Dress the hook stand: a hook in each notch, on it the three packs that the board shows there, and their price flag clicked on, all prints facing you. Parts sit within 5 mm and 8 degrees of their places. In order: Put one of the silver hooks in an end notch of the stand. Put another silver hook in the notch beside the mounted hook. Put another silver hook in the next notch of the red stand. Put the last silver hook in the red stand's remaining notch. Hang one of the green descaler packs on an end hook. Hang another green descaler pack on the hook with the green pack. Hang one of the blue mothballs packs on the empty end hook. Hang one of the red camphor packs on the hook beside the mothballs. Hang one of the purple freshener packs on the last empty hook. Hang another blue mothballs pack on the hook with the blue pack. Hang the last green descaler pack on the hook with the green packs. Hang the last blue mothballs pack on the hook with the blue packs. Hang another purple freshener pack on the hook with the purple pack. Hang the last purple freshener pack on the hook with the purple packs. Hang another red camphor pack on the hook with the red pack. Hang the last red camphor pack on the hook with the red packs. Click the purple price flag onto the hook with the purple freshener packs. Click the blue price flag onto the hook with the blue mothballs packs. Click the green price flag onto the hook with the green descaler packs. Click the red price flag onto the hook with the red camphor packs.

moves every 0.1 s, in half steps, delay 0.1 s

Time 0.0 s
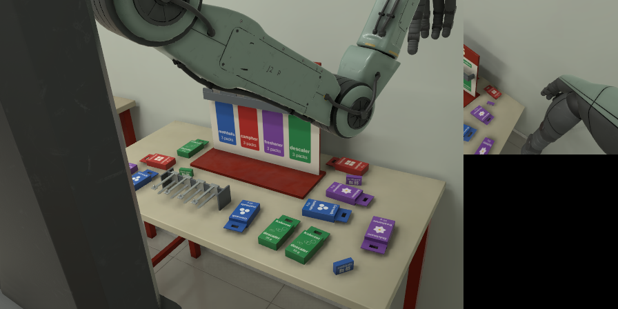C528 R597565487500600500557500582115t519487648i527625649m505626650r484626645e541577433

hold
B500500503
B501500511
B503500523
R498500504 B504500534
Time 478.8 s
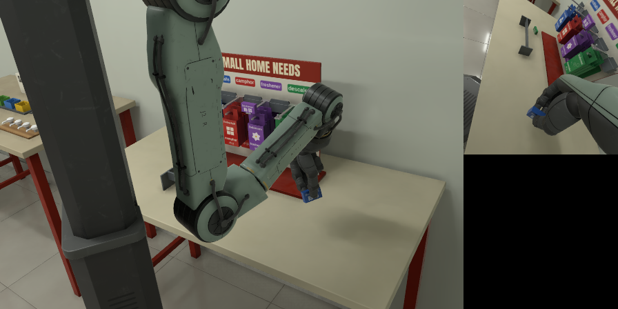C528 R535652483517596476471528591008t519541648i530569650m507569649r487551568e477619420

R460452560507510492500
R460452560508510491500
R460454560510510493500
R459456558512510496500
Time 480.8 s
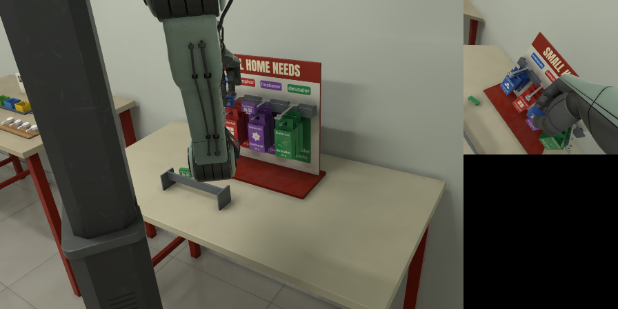C528 R484613554506600498533500594008t519541648i530568650m508569649r487552567e478612461

R449496568502524506500
R450500570502522503500
R450500570502520503500
R452500566502516503500
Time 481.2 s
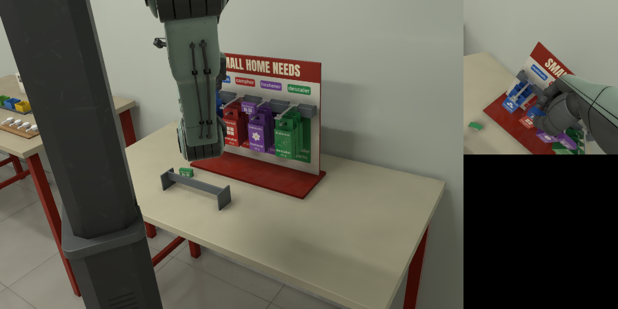C528 R472613571501600499550500587008t519541648i530568650m508569649r487552567e472605474

R461504554501508502500
R472506539
R486504521
R496500505503500500500
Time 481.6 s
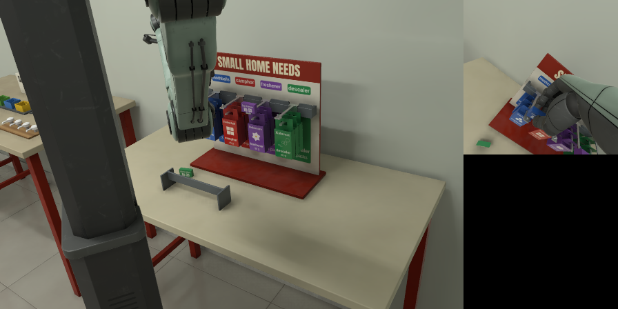C528 R463613583500600499557501582008t519541648i530568650m508569649r487552567e466598483

hold
hold
hold
hold
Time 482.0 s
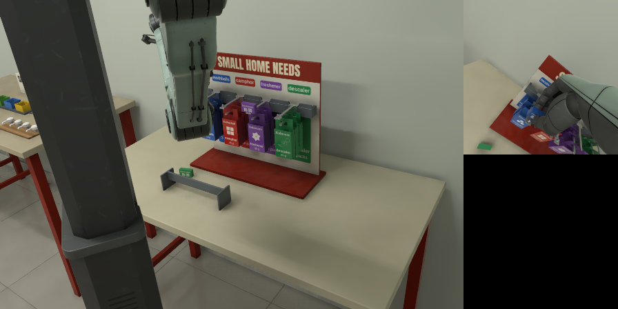C528 R462613584500600500557500582008t519541648i530568650m508569649r487552567e466598483

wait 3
R500500500
R497504500500502500500
R496508498500506500500
R495508496500506500500
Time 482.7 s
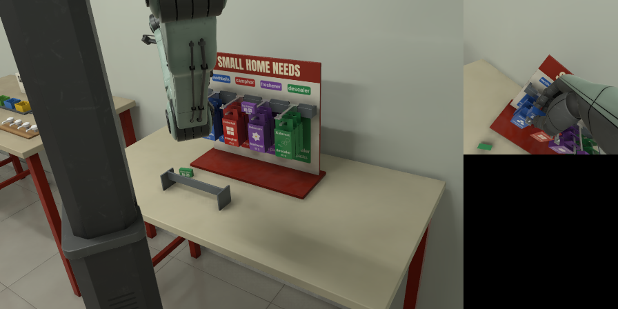C528 R462614584500600500557500582008t519541648i530568650m508569649r487552567e466598483

R496510498
R499512498
R500510500
R500508500
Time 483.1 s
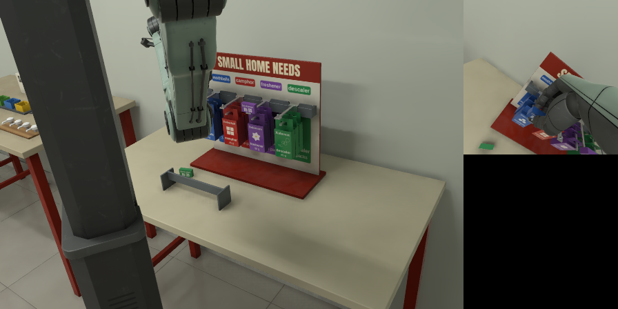C528 R461616583500600500559500580008t519541648i530568650m508569649r487552567e466599482

R500506500
R499506498
R499504498t503521493
R500504500
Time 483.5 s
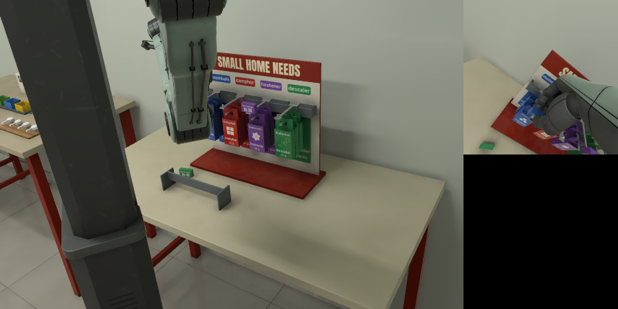C528 R461618583500600500559500581008t519541648i530568650m508569649r487552567e466599482

R500506500
hold
R499506498
R499508498
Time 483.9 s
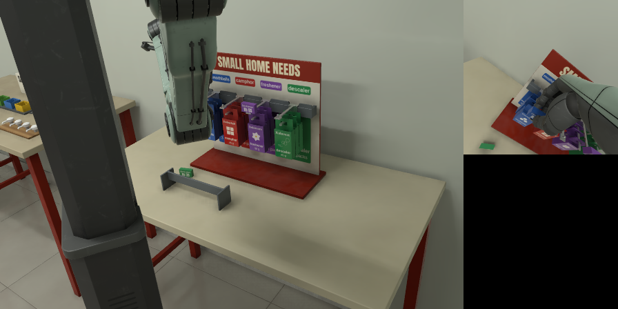C528 R461619583500600500559500581008t519541648i530568650m508569649r487552567e466599482

R499510498
R500510500
R499506498
R499504498
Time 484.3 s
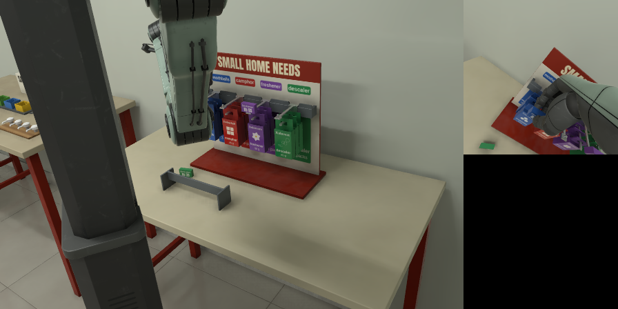C528 R461620583500600500559500581008t519541648i530568650m508569649r487552567e466600481

hold
R500504500
R498504501
hold
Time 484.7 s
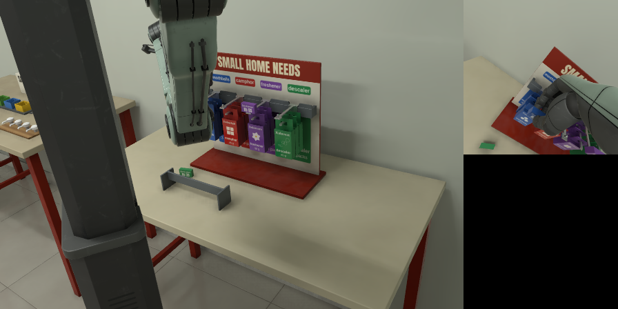C528 R461621583500600500559500580008t519541648i530568650m508569649r487552567e466600481

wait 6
R499502498
R502498499
R500498500
R500496500
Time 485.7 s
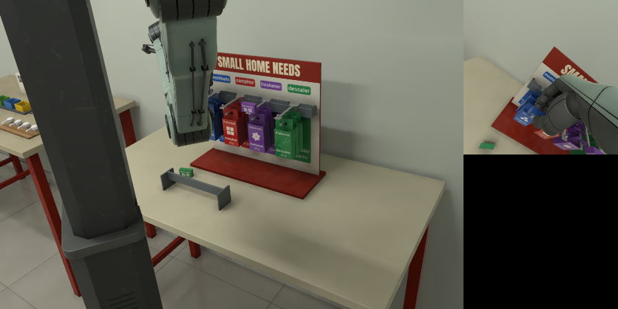C528 R461620583500600500559500581008t519541648i530568650m508569649r487552567e466600481

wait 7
R499498498
hold
hold
R500500497t502516495i499491497m500493497
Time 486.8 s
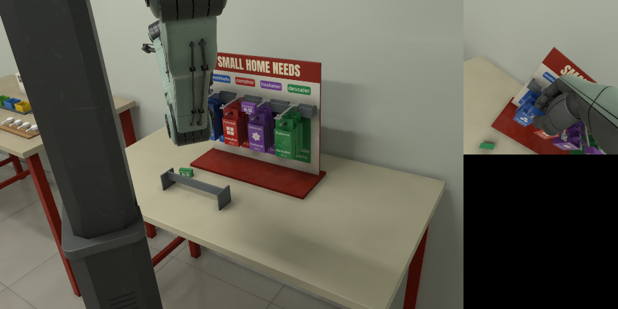C528 R461620583500600500559500581008t519541648i530568650m508569649r487552567e466600481

Rt501506499i500497499m500498499
R500500497t500499500i500501500m499500500
Rm500501500
Ri499500500
Rt500499500i499500500m500501500
Rt500497500i500502500m500503500
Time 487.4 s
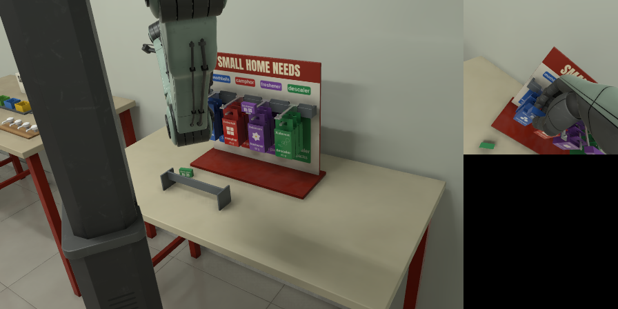C528 R461620583500600500559500581013t519539648i530570650m508571650r487552567e466600481

Rt500493500i500509500m500508500r500499504
Rt500492500i500513499m500510500r500497507
Rt500495500i501509500m500507500r500497509
R500500500i501503500r500499507
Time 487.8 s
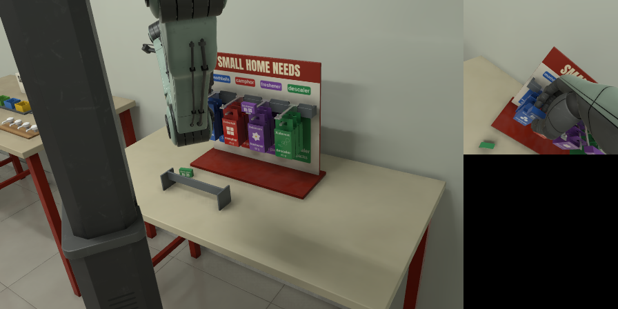C528 R461620583500600500559500581030t519532648i530581650m508580650r487549572e466600481

Rr500500505
Rr500500503
hold
R500494500
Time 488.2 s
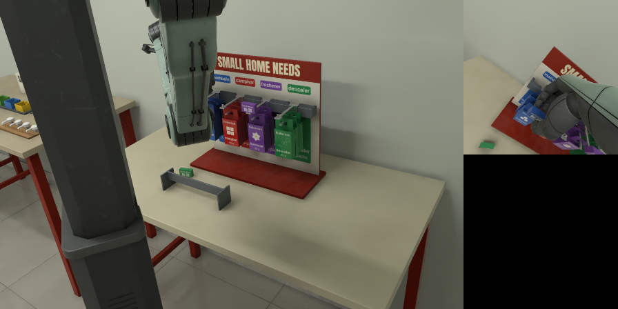C528 R461620583500600500559500581032t519531648i531582650m508582650r487548579e466600481

R499480498
R495468496
R488460491503498500500
R478462484510494503500
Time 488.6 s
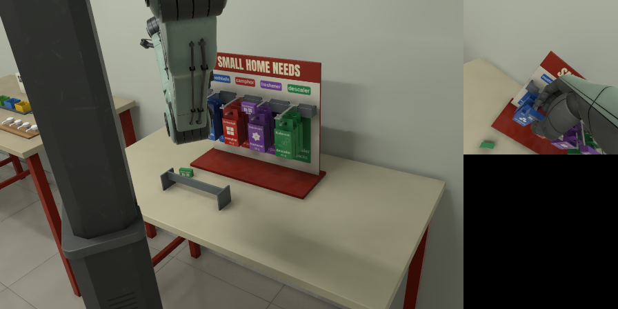C528 R460615582500600501559500581032t519531648i531582650m508582650r487548579e466599482

R464478472517490502500
R454496462520486503500
R450508457518484504500
R451522461515484504500
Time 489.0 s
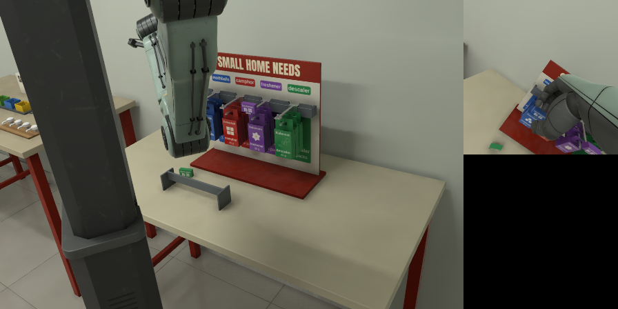C528 R452611576497599513552490585032t519531648i531582650m508582650r487548579e464604474

R455536474511484502500
R460548483504486499500
R470556490499490498500
R478560494496492498500
